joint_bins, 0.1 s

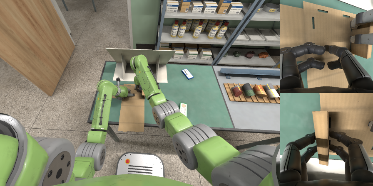R joints -26 35 10 54 129 127 67, 573 17 885, 0 -10 -99, -4 99 -10, 20, tips 18 -22 146, 18 14 145, -18 14 145, -18 -21 146. L joints 1 -23 51 74 49 -94 122, 528 114 876, 39 -35 -85, 1 -92 38, 0, tips 0 0 147, 18 -11 108, -18 -11 108, -18 11 108. Torso joints 764. Base. Head 4 58. Camera 98 4 1597, 53 4 -85, 7 -100 0

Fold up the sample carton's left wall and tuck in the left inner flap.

128 128 128 128 128 127 129 37 128 128 128 128 128 128 128 128 128 128 128 128 128 128 128 128 128 128 128 0 128 128 128 128 128 128 128 128 128 128 128 128 128 128 128 128 128 128
